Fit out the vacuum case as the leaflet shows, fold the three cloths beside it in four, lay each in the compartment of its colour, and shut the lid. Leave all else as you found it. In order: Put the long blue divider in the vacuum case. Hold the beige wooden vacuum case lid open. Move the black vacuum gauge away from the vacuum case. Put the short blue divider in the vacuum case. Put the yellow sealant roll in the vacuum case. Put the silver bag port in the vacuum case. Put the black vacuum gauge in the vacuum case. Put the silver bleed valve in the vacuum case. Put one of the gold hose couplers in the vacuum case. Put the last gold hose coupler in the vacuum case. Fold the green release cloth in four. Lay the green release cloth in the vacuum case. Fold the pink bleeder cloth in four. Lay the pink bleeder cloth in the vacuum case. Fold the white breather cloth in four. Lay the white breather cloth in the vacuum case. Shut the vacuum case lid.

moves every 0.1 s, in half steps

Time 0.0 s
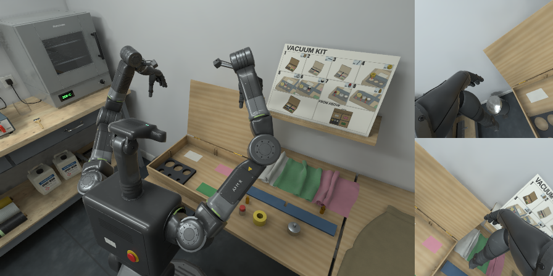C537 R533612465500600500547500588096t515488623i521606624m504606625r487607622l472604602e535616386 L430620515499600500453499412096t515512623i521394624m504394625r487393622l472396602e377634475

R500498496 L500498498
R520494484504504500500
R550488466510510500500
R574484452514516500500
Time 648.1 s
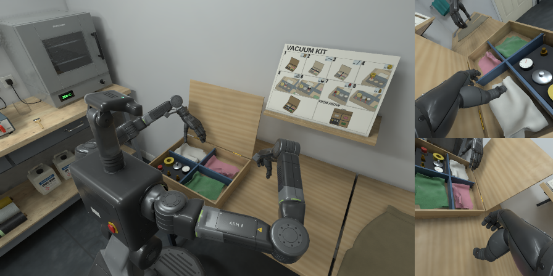C537 R549678426500600500476500597058t515510625i521583625m504583625r488583622l472586610e542646330 L467694510500600501419499559062t575447606i525370610m504371620r486382617l469397603e383669497

Lt489435459i503481483m501469480r496471484l490480484
Lt478464477i501492492l493484485
Lt487489494i499502502m500496496
Lt496506506i494521518m499517512r500507505l499497496
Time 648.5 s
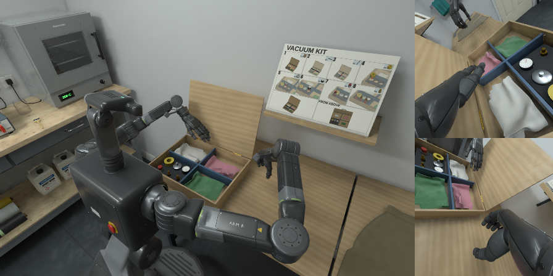C537 R549678426500600500476500597058t515510625i521583625m504583625r488583622l472586610e542646330 L467694510500600501419499559029t558398575i526359600m504349604r483361604l461380589e383669497

Lt495521513i490553530m499571520r502547517l502519512
Lt485534513i492581523m501601488r506588496l510560510
Lt472543503i497575509m502585460r507587459l515578483
Lt472538494i500545498m503541455r505552450l512558460
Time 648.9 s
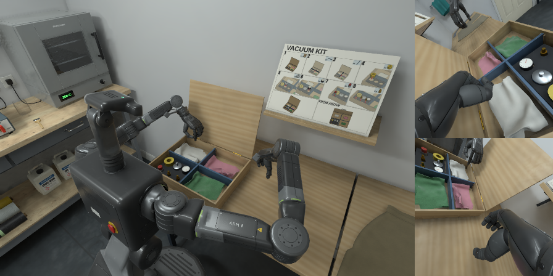C537 R549678426500600500476500597058t515510625i521583625m504583625r488583622l472586610e542646330 L467694510500600501419499559000t538436587i517442627m505453590r489456589l471452590e383669497

Li501519496m501509478l508523462
Lt489513496i500504499m501502493l504503483
Lt496503498i500503499m500500495r500500495l502500494
L498500496500492498500t498502498r500499496l501500496
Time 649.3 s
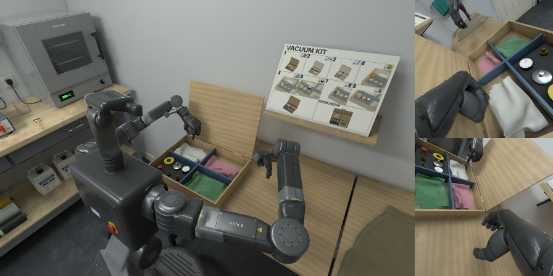C537 R549678426500600500476500597058t515510625i521583625m504583625r488583622l472586610e542646330 L467694510500600501419499558000t523454581i517452625m506457576r490460568l478461562e383669497

L500500488500478494500t498502499
L500502484498468492500
L502502482498464490500e458516498
L502502482498464492500
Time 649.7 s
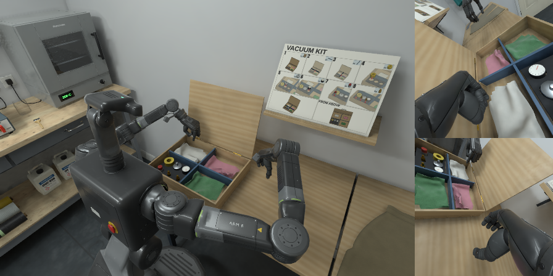C537 R549678426500600500476500597058t515510625i521583625m504583625r488583622l472586610e542646330 L468694507505600501408504539000t521456580i517452624m506456574r490460566l478461559e376672496

L500502482498464492500
L500502482498464490500
L502502482498466490500
L502502482498464492500
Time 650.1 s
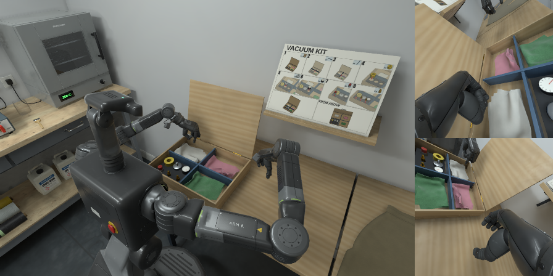C537 R549678426500600500476500597058t515510625i521583625m504583625r488583622l472586610e542646330 L469695503511599501402510514000t521456581i517452624m506456574r490460566l478461559e369675495

L502504480498464492500
L502504480498464492500
L502504480498464492500
L502504484500466492500
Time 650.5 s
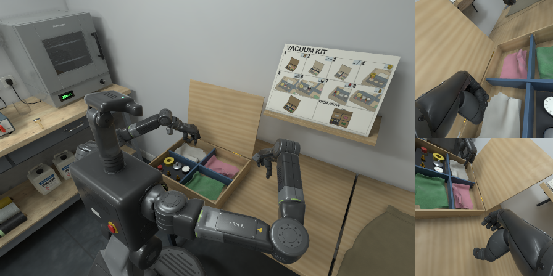C537 R549678426500600500476500597058t515510625i521583625m504583625r488583622l472586610e542646330 L470696500516599503402516488000t521456581i517452624m506456574r490460566l478461559e365678493

L506508490502466492500
L510510492504466490500
L512510492506466490500
L512510490506468492500
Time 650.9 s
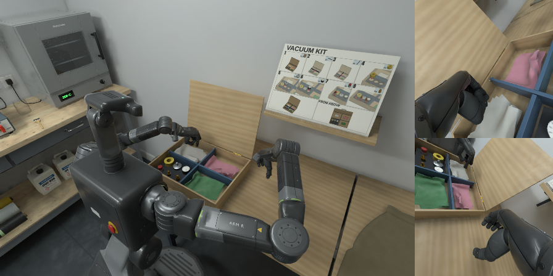C537 R549678427500600500476500597058t515510625i521583625m504583625r488583622l472586610e542646330 L473698498521597511409523465000t521456581i517452624m506456574r490460566l478461559e366683491

L512510490506468492500
L512510490506466492500
L512512492506466492500
L512510492506466490500
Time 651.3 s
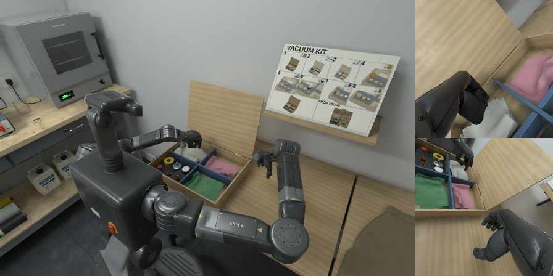C537 R549678426500600500476500597058t515510625i521583625m504583625r488583622l472586610e542646330 L476701497523595519422530446000t521456581i517452624m506456574r490460566l478461559e371690487

L512512492504466490500
L512510492504466492500
L512512492506468492500e542524478
L510514496506474494500e532518484
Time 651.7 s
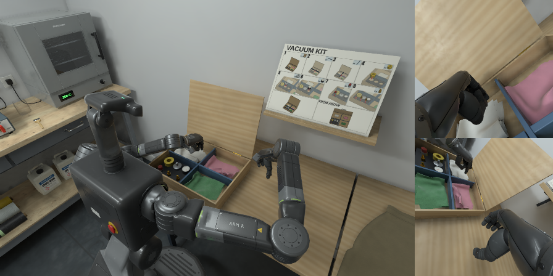C537 R550678426500600500476500597058t515510625i521583625m504583625r488583622l472586610e542646330 L479704496523593528438536430000t521456581i517452624m506456574r490460566l478461559e379696482

L508520502e516512488
L506522508e502508492
L504520510e496504496
L502516508
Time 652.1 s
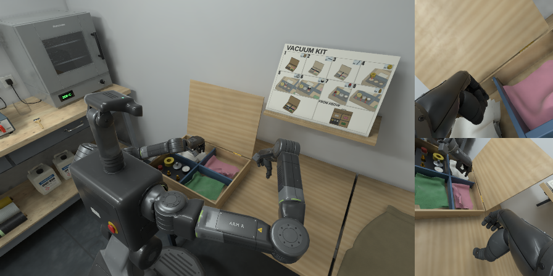C537 R549678426501600500476500597058t515510625i521583625m504583625r488583622l472586610e542646330 L480708497523593529441537428000t521456581i517452624m506456574r490460566l478461559e381698481

hold
hold
hold
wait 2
Le496478520
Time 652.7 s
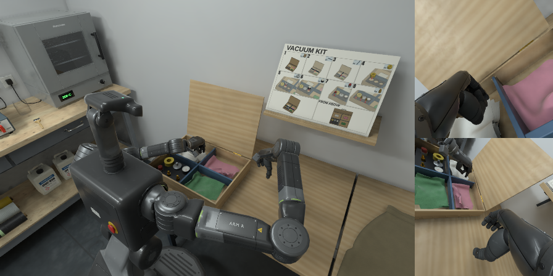C537 R549678426500600500476500597058t515510625i521583625m504583625r488583622l472586610e542646330 L481709497523593529441537428000t521456581i517452624m506456574r490460566l478461559e380698480

L498498500e494452538
Le494438546
Le496438542
Le500438538
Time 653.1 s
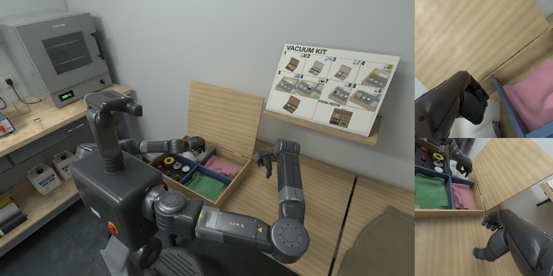C537 R549678426500600500476500597058t515510625i521583625m504583625r488583622l472586610e542646330 L481709498523593530441537428000t521456581i517452624m506456574r490460566l478461559e379688489

Le502436536
Le504438530
Le504458518
hold
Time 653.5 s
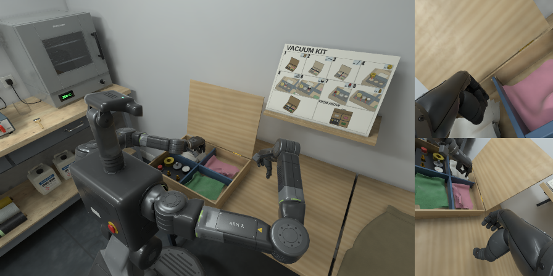C537 R549678426500600500476500597058t515510625i521583625m504583625r488583622l472586610e542646330 L481709498523593530441537428000t521456581i517452624m506456574r490460566l478461559e380676494

hold
hold
hold
L498504500
L498508500
